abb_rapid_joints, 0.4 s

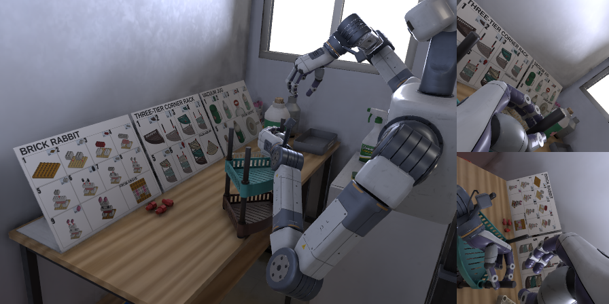R joints 123 47 -79 132 91 -84 38, 401 -110 412, 25 -24 -94, 71 70 1, 30, tips 15 24 124, 24 69 125, 7 69 125, -10 41 66, -21 39 60. L joints 26 18 -49 121 16 -33 105, 462 -130 265, 0 -100 -4, -100 1 -2, 10, tips 15 -31 125, 24 -57 125, 8 -56 126, -10 -42 56, -22 -42 51. Torso joints 731. Camera 32 1022 659, 44 -82 -36, -87 -49 6
T_ROB_R: MoveAbsJ [123.1,47.2,-79.3,131.6,91.5,-83.9,37.8], vmax, fine, tool0;
T_ROB_R: g_MoveTo 29.9;
T_ROB_R: Set_thumb [15.3,24.4,124.1];
T_ROB_R: Set_index [24.3,69.5,124.9];
T_ROB_R: Set_middle [6.8,69.2,124.8];
T_ROB_R: Set_ring [-9.9,40.7,65.5];
T_ROB_R: Set_little [-21.4,38.8,59.8];
T_ROB_L: MoveAbsJ [25.7,18.0,-49.1,121.3,16.2,-32.9,104.8], vmax, fine, tool0;
T_ROB_L: g_MoveTo 10.0;
T_ROB_L: Set_thumb [15.4,-31.3,124.8];
T_ROB_L: Set_index [24.0,-56.7,125.4];
T_ROB_L: Set_middle [8.1,-56.0,126.1];
T_ROB_L: Set_ring [-10.5,-42.5,56.1];
T_ROB_L: Set_little [-22.1,-42.0,51.2];
Set_torso [731.2];

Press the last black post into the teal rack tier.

T_ROB_R: g_MoveTo 30.0;
T_ROB_R: Set_thumb [15.3,24.5,124.1];
T_ROB_R: Set_index [25.0,69.3,124.8];
T_ROB_R: Set_middle [6.8,69.1,124.8];
T_ROB_R: Set_ring [-9.9,40.8,65.2];
T_ROB_R: Set_little [-21.4,38.8,59.7];
T_ROB_L: MoveAbsJ [24.8,18.2,-49.1,120.9,15.8,-31.6,104.3], vmax, fine, tool0;
T_ROB_L: g_MoveTo 0.0;
T_ROB_L: Set_thumb [17.9,-58.4,114.6];
T_ROB_L: Set_index [21.2,-44.5,120.6];
T_ROB_L: Set_middle [5.0,-41.8,119.0];
T_ROB_L: Set_ring [-10.7,-42.7,55.8];
T_ROB_L: Set_little [-21.6,-41.9,50.9];
